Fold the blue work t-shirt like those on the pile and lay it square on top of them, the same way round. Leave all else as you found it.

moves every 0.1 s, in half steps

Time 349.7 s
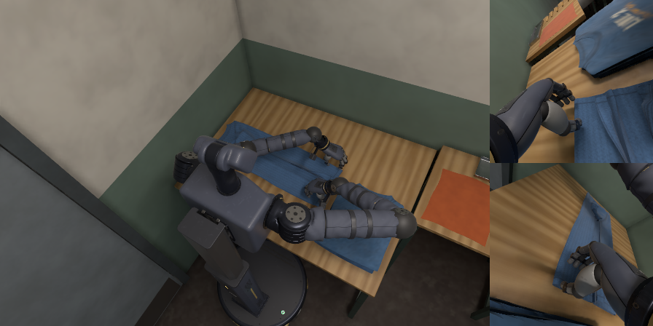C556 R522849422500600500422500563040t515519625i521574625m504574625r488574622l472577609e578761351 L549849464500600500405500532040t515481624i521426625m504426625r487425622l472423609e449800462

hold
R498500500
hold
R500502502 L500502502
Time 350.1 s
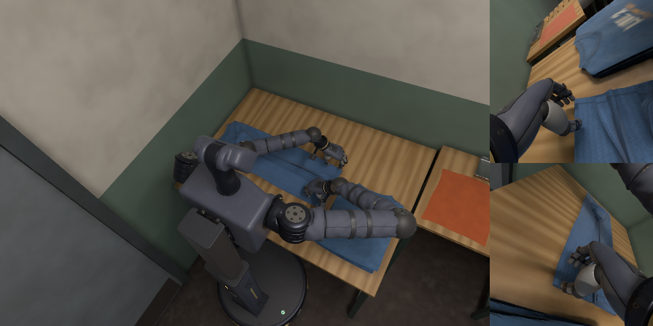C556 R522849422500600500422500563040t515519625i521574625m504574625r488574622l472577609e578761351 L549849464500600500405500532040t515481624i521426625m504426625r487425622l472423609e449800462

R499512502 L502512500e503496503
R495524505 L501524498e503494505
R496528507 L500528498e503496503
R497526507 L500526500e502496501
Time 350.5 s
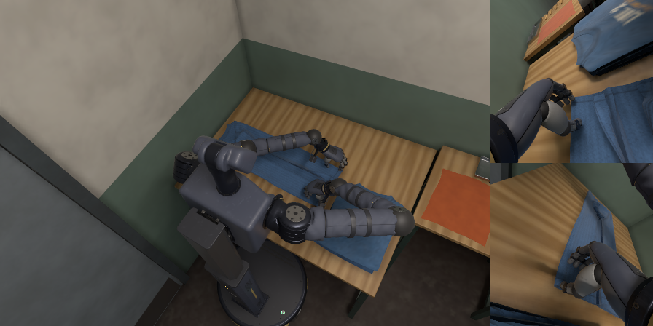C556 R521854424500600500422500563040t515519625i521574625m504574625r488574622l472577609e578764353 L550854464500600500405500532040t515481624i521426625m504426625r487425622l472423609e449799463

R497522505 L501522498e504498499
R497518505 L501518498e504498499
R499514504 L500514498e502496501
R499512502 L500510500e503494503
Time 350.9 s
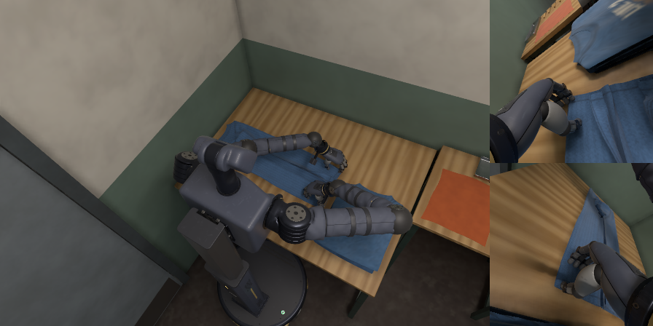C556 R521857425500600500422500563040t515519625i521574625m504574625r488574622l472577609e577766356 L550857464500600500405500532040t515481624i521426625m504426625r487425622l472423609e450798463

R498508500 L500508500e503494503
R498506500 L500506500e501496504
Rm500500501
hold
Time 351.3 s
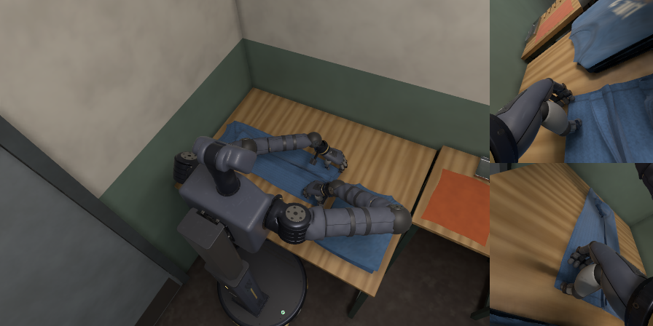C556 R520858425501600500422500563040t515518625i521574625m504574625r488574622l472577609e577766356 L550858463501600500405501532040t515481624i521426625m504426625r487425622l472423609e450797464

Rt500502500m500501501
hold
Rt500506500i500497500m500496500r500495500l500495500 Lt500496500i500503500m500504500r500504500l500505500
R499506502i500496500m500495500r500494500l500494500 L496506501t500495500i500504500m500505500r500505500l500506500
R497506503t500506500i500496500m500495500r500494500l500494500 L495506503m500505500r500505500l500506500e496496509
R495506503t500506500i500496500m500495500r500494500l500495500 L493506504t500496500i500504500m500505500r500505500l500505500e495492512
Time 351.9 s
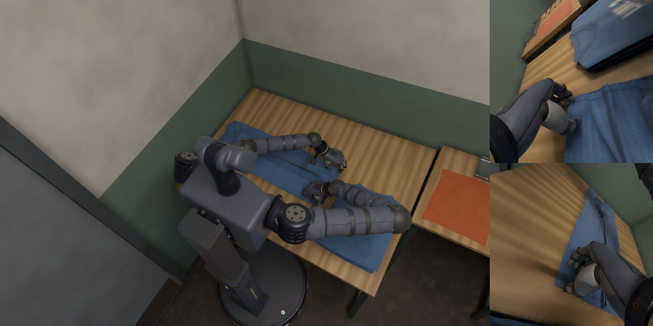C556 R520858425501600500422500563034t515521625i521570625m504569625r488569622l472571609e577766357 L550858464501600500405501532033t514478624i521429625m504430625r487430622l472429609e450797465

R495506503t500506500i500496500m500495500r500494500l500495500 L493506504t501496500i500504500m500505500r500505500l500505500e495492512
R495506505t500506500i500496501m500495500r500494500l500495500 L493506504500500502500t500496500i500504500m500505500r500505500l500505500e494494510
R495506503t500507500i500496501m500495500r500494500l500495500 L491506504t500496500i500504500m500505500r500505500l500505500e494496510
R495508503t501508500i500495500m500494500r500494500l500495500 L490506502t500496500i500504500m500505500r500505500l500505500e492496510
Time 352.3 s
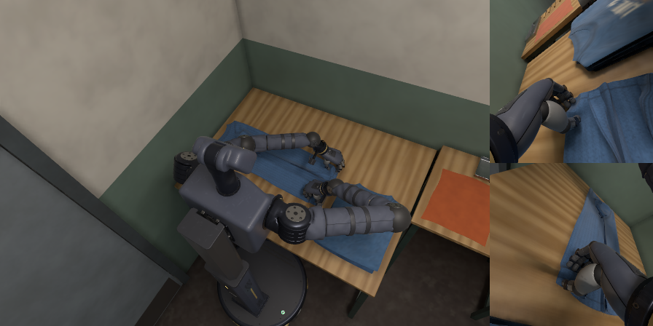C556 R519857426501600500422500563024t514525625i521565626m504564626r488561622l472565609e577767358 L548858464500600500405500531024t515473624i521433625m504436625r487436622l472435609e449795467

R495508503t501508499i500493499m500494499r500494500l500495500 L493506504t500496500i500504500m500505500r500505500l500505500e492496508
R495508505t501504499i500493499m500494499r500494499l500495500 L493506504t500496500i500504500m500505500r500505500l500505500e494498508
R495508505m500495500r500494499l500495500 L491506504t500496500i500504500m500505500r500505500l500505500
R495506503i500495500m500496500r500494500l500495500 L491506504t500496500i500504500m500506499r500505500l500505500
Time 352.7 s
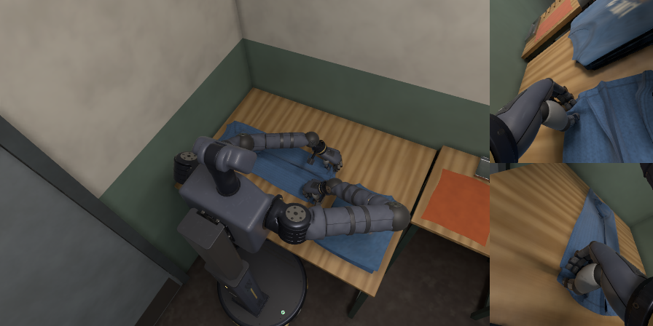C556 R518858427501600500422500563015t515528625i521559625m504557625r488555622l472559609e577767359 L547858464500600500405500532015t515469624i521437625m504441626r487442622l472441609e447794469

R495506503i500496500m500495500l500495500 L493506504t500496500i500504500m500506499r500506500l501505500
R495506503i500495500m500495500r500495500l501495500 Lt500496500i500504500m500506500r500506500l501505500
R497506503i500495500m500495500l501495500 L496506501t500495500i500505500m500505500r500506500l500505500
R497506503i500495500m500495500l500495500 L496506501t500494500i500505500m500506499r500505500l500504500
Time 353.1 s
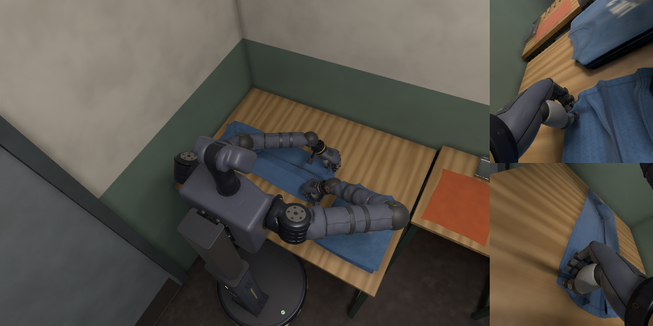C556 R517858428501600501422500563010t515527625i521553626m504552626r488548622l473552609e577767360 L546858465500600500405500532007t515466625i521442626m504446626r487450622l472448609e447794470

R497506503i500495499m500495500l500497500 Lt500493500i500505500m500507499l500503500
Rt501512497i500496498m500498498 Lt500495499i500506500
Rt503530490i499488494m501494496 Lt501497499i500507499m501502498
Rt505543481i498480490m501490494 Li500509498
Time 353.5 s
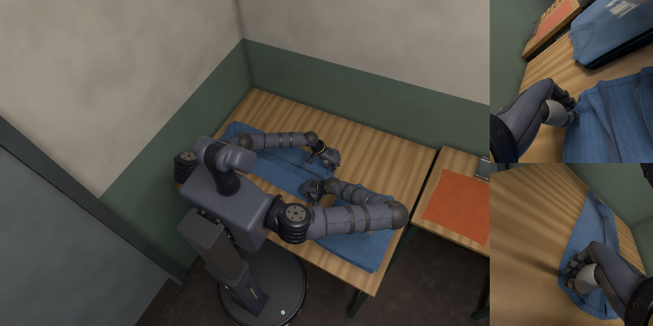C556 R516858428501600501422500563002t515531624i522549625m504548625r488547622l472549609e577768361 L546857465500600500405500532004t514466626i521446627m503448627r487453622l472451609e446794470

Rt506544477i497478488m501489494 Lt501484496i500508497m501507497
Ri496478488m500488493 Lt504468487i499515493m501511495
Rt507543476i497476487m499487493 Lt506454476i498522488m501515493
Ri497475487m501486493 Lt507452472i497525487m501516491
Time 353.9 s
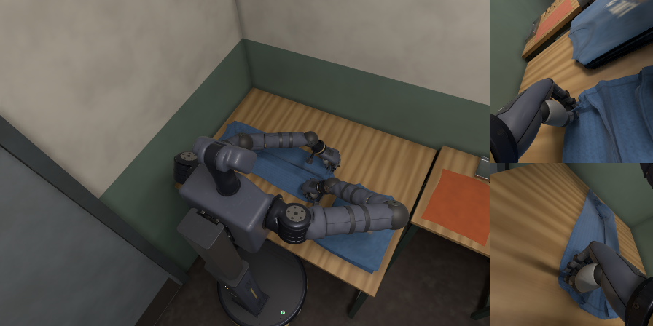C556 R516858428501600501422500563000t514534624i521549625m505549625r488547622l472549609e577768361 L546857465500600500405500531001t515464625i522447626m504448627r487453622l472451609e446794470

Lm501517491
Rt507544476
R502506500i496475486
Rt507545475
Li498526487m502518491
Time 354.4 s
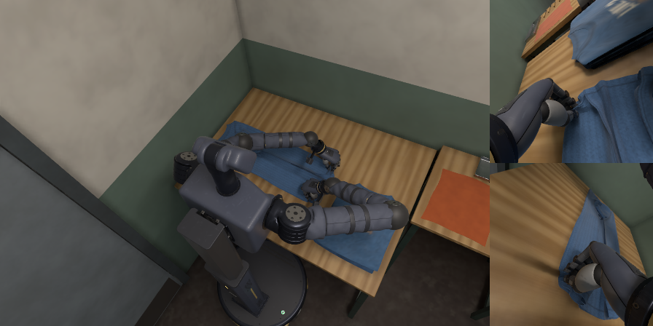C556 R516858428500600501422500563000t514533624i522548625m503548625r488547622l472549609e577768361 L546857465500600500405500532001t514463625i521447626m503448627r487453622l472451609e446794470

hold
Lt507453472m502518490
Li498527486
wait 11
R502498501 L501500504500500500500
R504488501 L504492507500500498500
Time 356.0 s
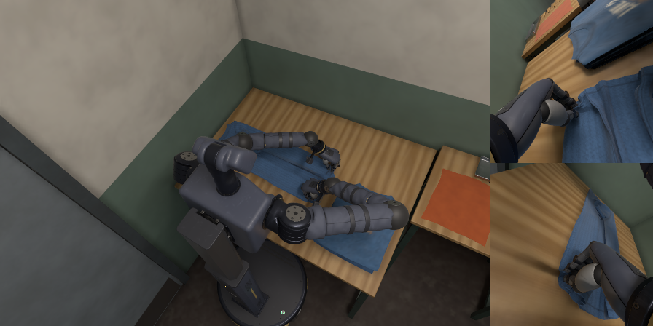C556 R516857428501600501422500563000t514534624i522549625m503548626r488547622l472549609e577768361 L546857465500600500405500532000t514462625i521447626m504448628r487453622l472451609e446794470

R504480501 L506484509499500496500
R504474501t507545475e503480497 L508478508499500496500
R504474501 L508474508499500496500
R506474501 L508474508497500495500
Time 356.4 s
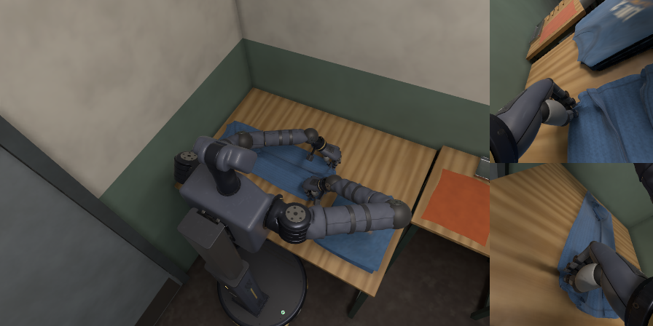C556 R517853428501600500422500563000t514534624i522549625m503548626r488547622l472549609e577764359 L548853467503600500405503532000t514462625i521447626m504448628r487453622l472451609e446793471

R510476498 L509476510497500495500
R514478497 L510478508498500492500
R521480493 L517478502498500490500
R526480490 L524480496495498489500
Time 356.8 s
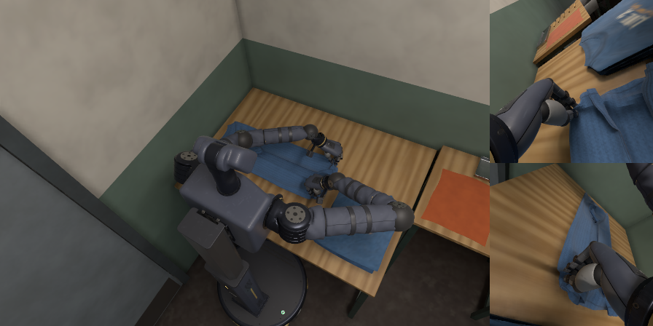C556 R520848428500600501422500563000t514534624i522549625m503548626r488547622l472549609e578761356 L550848469508600497405509531000t514462625i521446626m504448628r487453622l472451609e446792471

R531482484498502500500 L531480491495498487500
R532484480 L534482486497498486500e515492494
R532484480500502500500 L533484484497498488500e516484498
R531486482 L531486484497498488500e516484498
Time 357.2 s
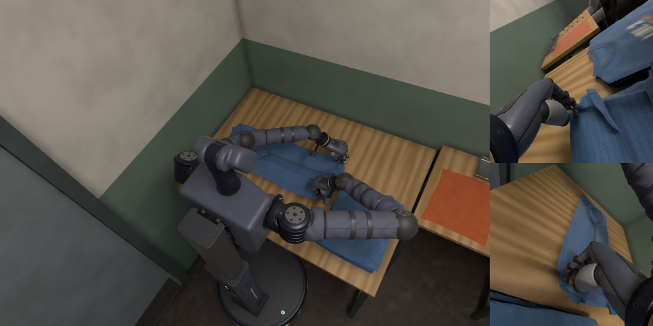C556 R527844424500600500423500564000t514534624i522549625m503548626r488547622l472549609e578759348 L558844466517598495406518530000t514462625i521446626m504448628r487453622l472451609e449790470

R529488483500502500500 L527488485497498488500e516486498
R529488483 L527488483498498490500e515486494
R527490483500502500500 L527488483496498491500e517486494
R526492481 L527490483496498491500e517486494
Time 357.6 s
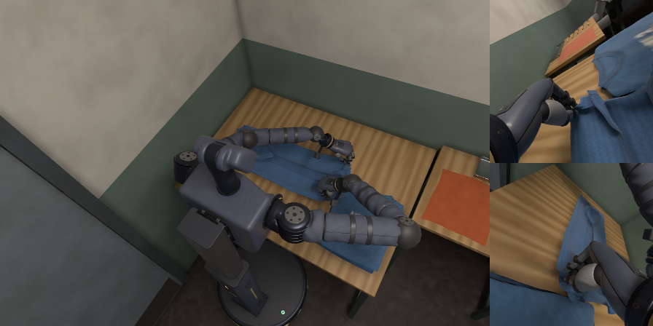C556 R533841420500600500424500565000t514534624i522549625m503548626r488547622l472549609e578758340 L564842462525597493407526528000t514462625i521446627m504448628r487453622l472451609e453787469

R524492482500502500500 L525492484498498492500e517488492
R523492484500502500500 L523494482498498492500e516494490
R523494484 L519494485498498492500t507454473e514502489
R521496485498502500500 L519494485499498494500
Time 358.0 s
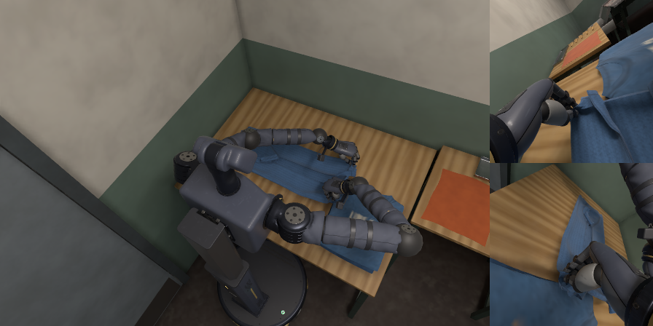C556 R539840417500600501424500565000t514534624i522549625m503548626r488547622l472549609e577757334 L569840459530595491409531526000t514462625i521446627m504448628r487453622l472451609e456786467

R518496488 L518496488499498494500
R514498489500502500500 L514498489
R509500494 L508500492
L503500497500500498500
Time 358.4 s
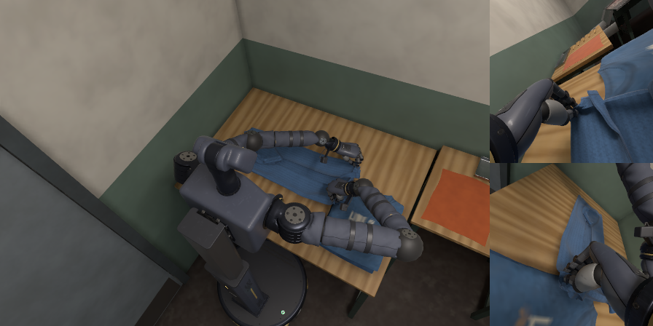C556 R542839414500600500425500566000t514534624i522549625m503548626r488547622l472549609e576756331 L572839457533594491409534525000t514461625i521446627m504447628r487453622l472451609e458786464

R500500500
hold
hold
hold
hold
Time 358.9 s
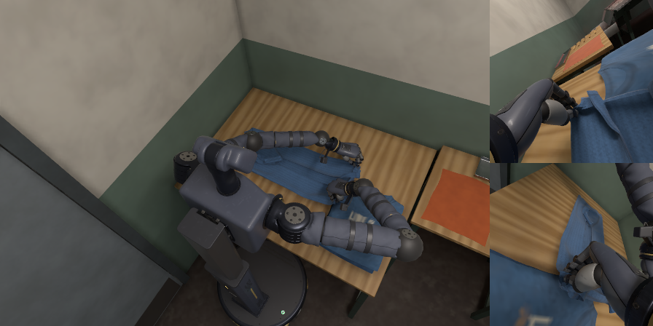C556 R542839414500600500425500566000t514534624i522549625m503548626r488547622l472549609e576756331 L572839457533594491410534525000t514461625i521446627m504447628r487453622l472451609e458787464

hold
hold
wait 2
R489488507 L489486507
R479476515502500501500 L477474516500498502500
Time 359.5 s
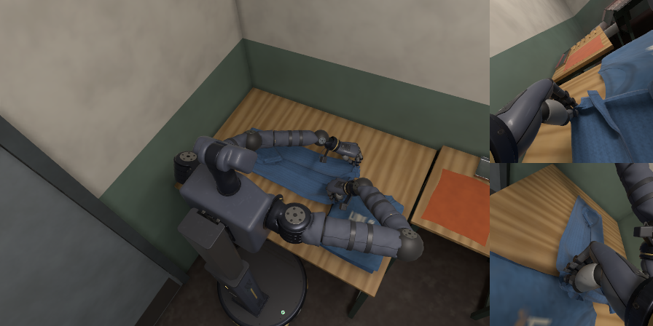C556 R541839415500600500425500566000t514534624i522549625m503548626r488547622l472549609e576756332 L572839457533594491410534525000t514461625i521446627m504447628r487453622l472451609e457786466

R472468521t507545475 L470468521
R470468521502502501500 L468466522500498502500
R468466522 L468464522500498502500
R468464520501502504500 L468462522501498504500
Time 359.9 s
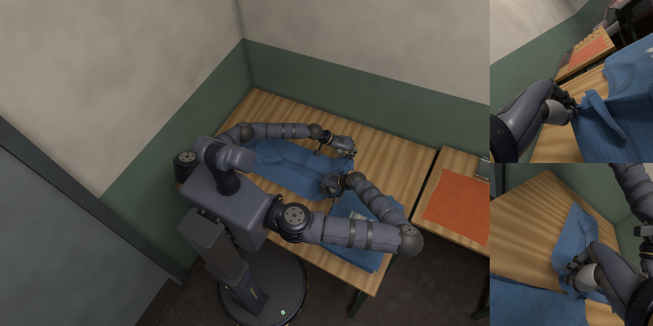C556 R534831420499600502426498567000t514534624i522549625m503548626r488547622l472549609e577755334 L564831462532595492408533524000t514461625i521446627m504447628r487453622l472451609e450782475

R466462522503500503500 L466460522501496504500
R465462525503500503500e506486525 L463458525
R463462525503502503500 L461458528500498502500
R461460526503502503500 L461458528499498504500e465464533
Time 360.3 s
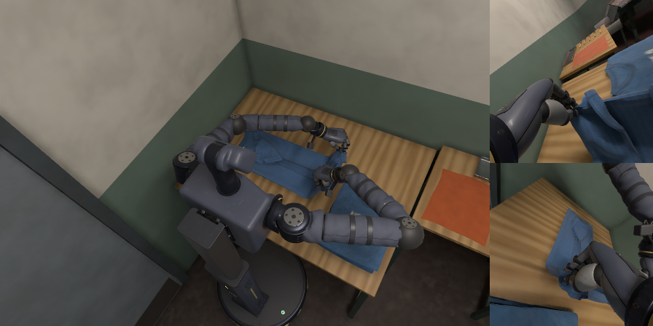C556 R526823425496600504426495568000t514534624i522549625m503548626r488547622l472549609e578753339 L556822468530595494407531522000t514461625i521446627m504447628r487453622l472451609e442776483

R463460525503502503500 L461456526499496504500e464464531
R463458525503502503500 L461456526501496504500e461470528
R463458525503502503500 L461454526501496504500e463470525
R461456526503500503500 L459452528e460470524
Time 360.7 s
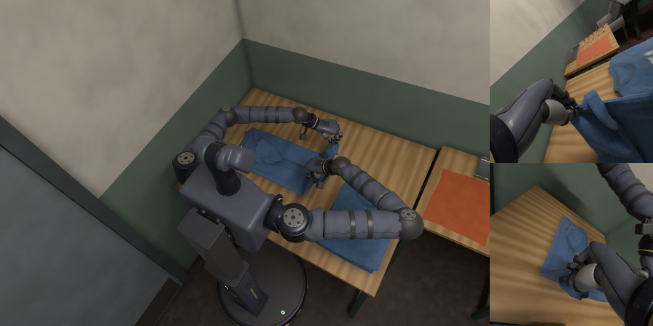C556 R518814431494600506427491568000t514534624i522549625m503548626r488547622l472549609e578750345 L548812473528596495406528519000t514461625i521446627m504447628r487453622l472451609e434769489

R459456526503502503500 L459454526499496504500
R459458526505502503500 L459456526501496504500
R458460524505502505500 L457456529501496504500
R459460526 L456458529501496504500
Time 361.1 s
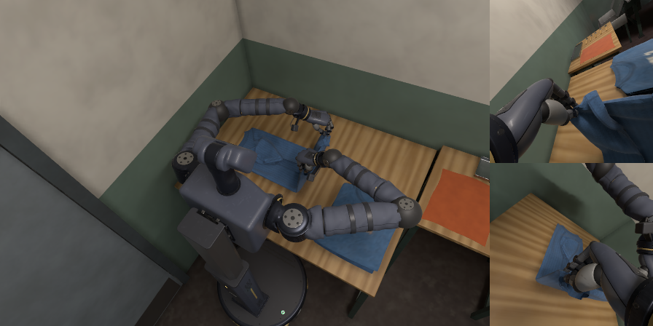C556 R509805436491599509429487569000t514534624i522549625m503548626r488547622l472549609e579746353 L539803480526597496405526516000t514461625i521446627m504447628r487453622l472451609e425763493

R456462529503502503500 L454460531501496504500
R452466532503502503500e491474558 L450464532499496506500
R449466535 L449464535499496506500
R447466535502502501500 L447464535499496506500e457470510
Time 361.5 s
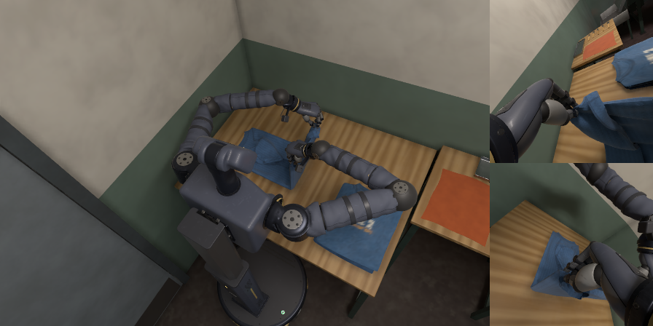C556 R499797443490599510429486569000t514534624i522549625m503548626r488547622l472549609e577741365 L528795487522597497403522513000t514461625i521446627m504447628r487453622l472451609e416759496

R445468536 L445466538501496506500
R448472533 L447472535501496506500
R468484522 L466484522
R490494509
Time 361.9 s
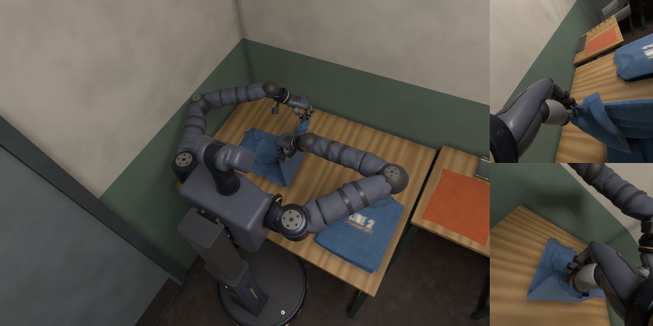C556 R490793449490599511430485570000t514534624i522549625m503548626r488547622l472549609e574737377 L518790493519598498403520511000t514461625i521446627m504447628r487453622l472451609e407755497

L502500500
hold
hold
hold
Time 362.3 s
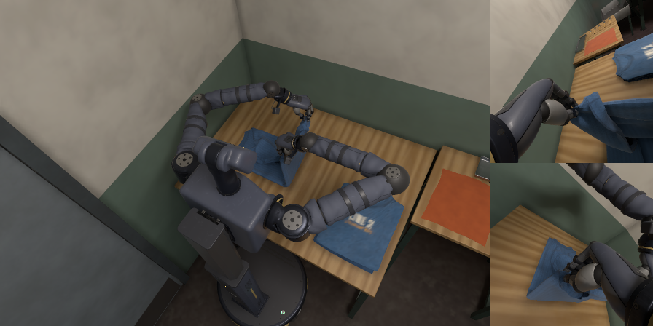C556 R490793449489599511430485570000t514534624i522549625m503548626r488547622l472549609e574737377 L519790492519598498402519511000t514461625i521446627m504447628r487453622l472451609e407755497

R496500501 L497500503
hold
hold
hold
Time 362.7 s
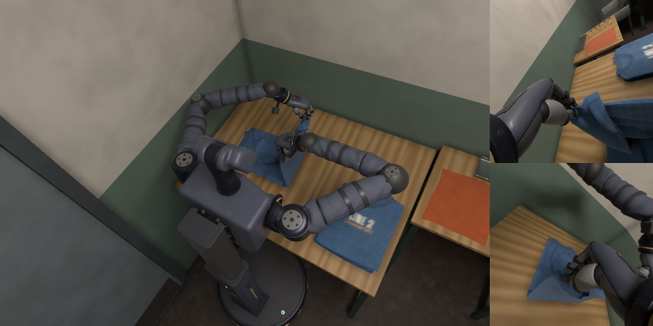C556 R490793449489599511430485570000t514535624i522549625m503549626r488547622l472549609e574737377 L519790493519598498402519511000t514461625i521446627m504447628r487453622l472451609e407755497

hold
hold
hold
hold
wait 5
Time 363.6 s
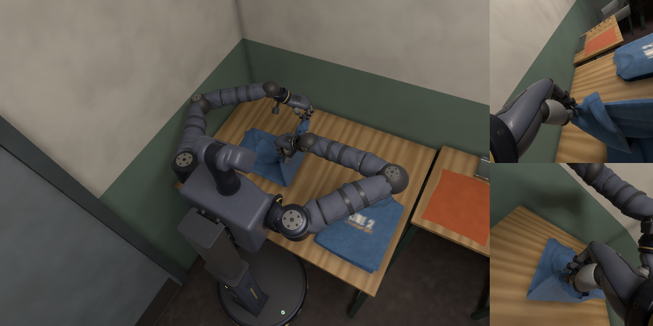C556 R490793449489599511430485570000t514535624i522549625m503549626r488547622l472549609e574737377 L519790493519598498402519511000t514461625i521446627m504447628r487453622l472451609e407755497

Le502512500
Le505542497
Le511560493
Le512568489
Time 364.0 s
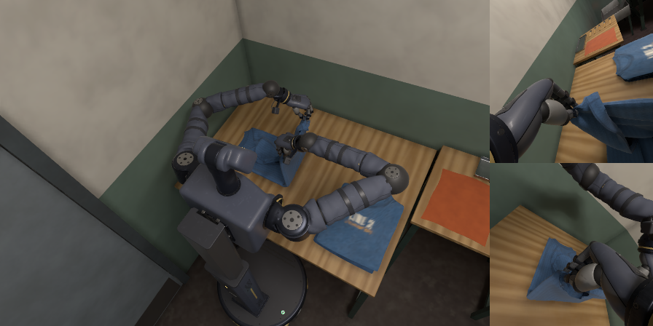C556 R490793449489599511430485570000t514535624i522549625m503549626r488547622l472549609e574737377 L519790493519598498402519511000t514461625i521446627m504447628r487453622l472451609e408762496

Le517568486
Le521564483
Le524562480
Le527560477
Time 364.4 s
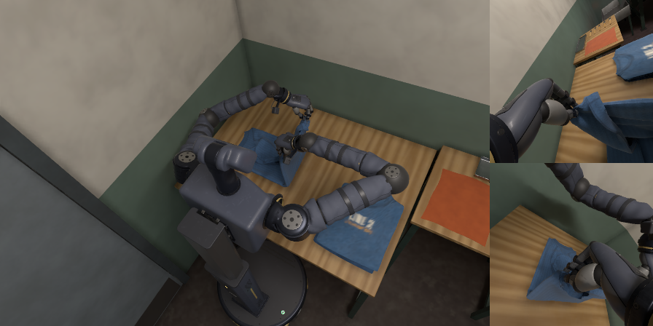C556 R490793449489599511430485570000t514535624i522549625m503549626r488547622l472549609e574737377 L519790493519598498403519511000t514461625i521446627m504447628r487453622l472451609e413776493

Le532562472
Le536558469
Le539556464
Le544552461
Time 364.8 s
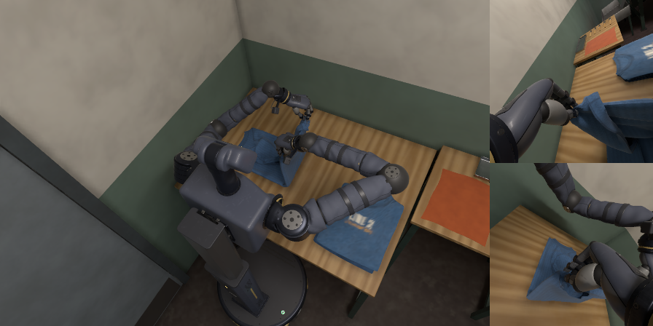C556 R490793449489599511430485570000t513535624i522549625m503549626r488547622l472549609e574737377 L519790493519598498403519511000t514461625i521446627m504447628r487453622l472451609e420788486

Rt508544475m503485491 Le542544461
hold
hold
L498498500
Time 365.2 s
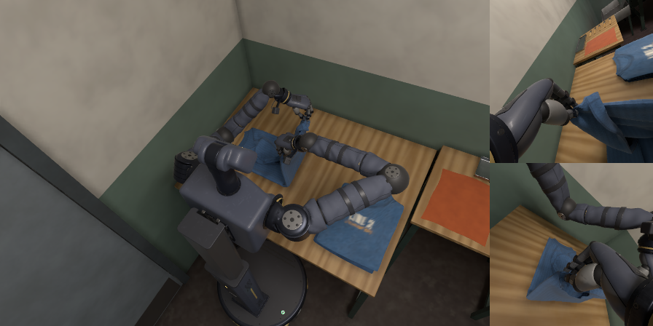C556 R490793449489599511430485570000t513536624i522549625m504550627r488547622l472549609e574737377 L519790493519598498402519511000t514461625i521446627m504447628r487453622l472451609e425794481

hold
hold
hold
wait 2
R477494514500502500500 L475494516500498502500
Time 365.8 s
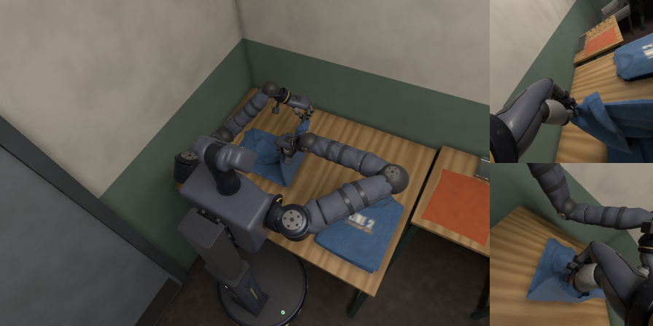C556 R490793449489599511430485570000t513536624i522549625m504550627r488547622l472549609e574737377 L519790493519598498402519511000t514461625i521446627m504447628r487453622l472451609e425794481

R454492530 L452492532501496504500
R441502539 L441500539501494504500e465504508
R441516539502500501500 L441516539499494506500
R447530535e472518562 L447532537499494506500
